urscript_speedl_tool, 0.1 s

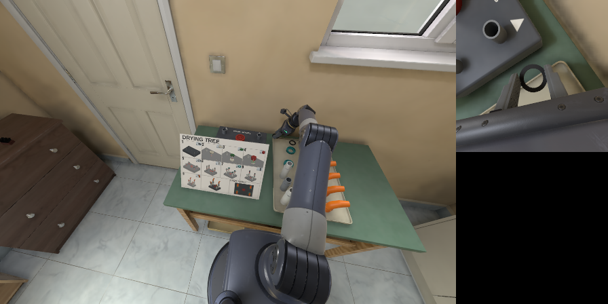R 303 671 693, -41 88 23, 49 0 87, 40. Base. Head 10 51. Camera 769, 0 77 63, 100 0 0

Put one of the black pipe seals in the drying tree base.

speedl(in_tool([0.217, -0.085, 0.020, -0.30, -0.01, 0.57]), a=5)
rq_move(172)
set_base([0.000, 0.000, 0.00])
set_head([0.00, 0.00])
